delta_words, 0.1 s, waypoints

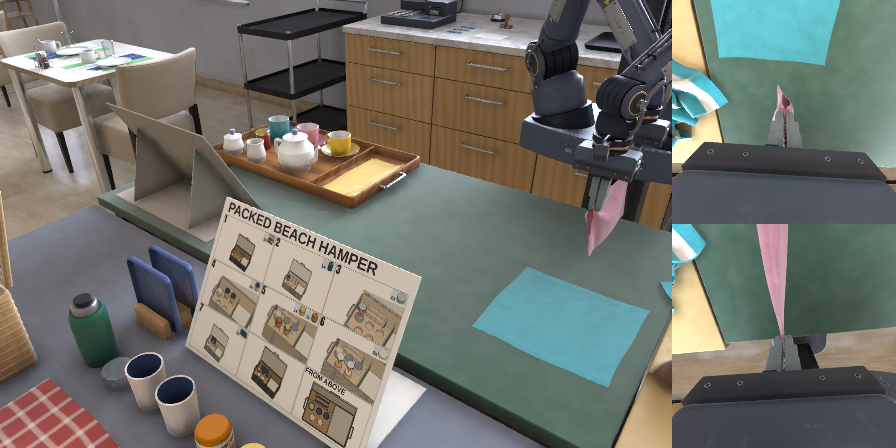R 650 551 1139, 0 100 0, -76 0 65, 2. L 516 551 983, 0 100 0, -75 0 66, 2. Base. Camera 711, -2 51 86, 100 3 0

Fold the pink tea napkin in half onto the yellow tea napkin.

R right 0 tipright 1 close 2 L right 0 ccw 1 B501445500
